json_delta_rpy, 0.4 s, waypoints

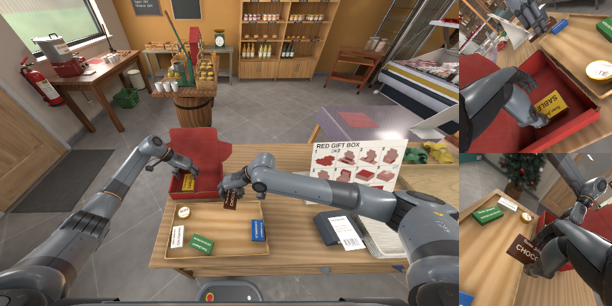R 449 -6 938, 0 2 -100, 14 99 2, 44, tips 17 13 123, 26 75 125, 6 74 124, -14 42 56. L 573 210 902, 0 0 -100, -2 100 0, 64, tips 17 -6 124, 27 -86 125, 6 -86 124, -13 -41 61. Base. Head 0 46. Camera 131 0 1521, 70 0 -72, 0 -100 0

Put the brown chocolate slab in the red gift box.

{"right": {"position": {"x": 17.5, "y": 11.7, "z": 0.9}, "rotation": {"roll": 0.0, "pitch": 0.0, "yaw": 1.9}, "grip": 0.31, "thumb": {"thumb_x": 1.0, "thumb_y": 23.0, "thumb_z": -4.0}, "index": {"index_x": -1.0, "index_y": -10.7, "index_z": -1.9}, "middle": {"middle_x": 0.0, "middle_y": -10.6, "middle_z": -2.5}, "ring": {"ring_x": 0.2, "ring_y": -0.4, "ring_z": 0.7}}, "left": {"position": {"x": -32.7, "y": 2.5, "z": 34.8}, "rotation": {"roll": 0.1, "pitch": 0.2, "yaw": -10.7}, "grip": 0.68, "thumb": {"thumb_x": 0.0, "thumb_y": -0.1, "thumb_z": 0.0}, "index": {"index_x": 0.5, "index_y": -0.6, "index_z": 0.0}, "middle": {"middle_x": 0.0, "middle_y": -0.7, "middle_z": 0.0}, "ring": {"ring_x": 0.0, "ring_y": 0.3, "ring_z": 5.4}}, "base": {"forward": 0.1, "left": 0.0, "turn_left": 0.0}}
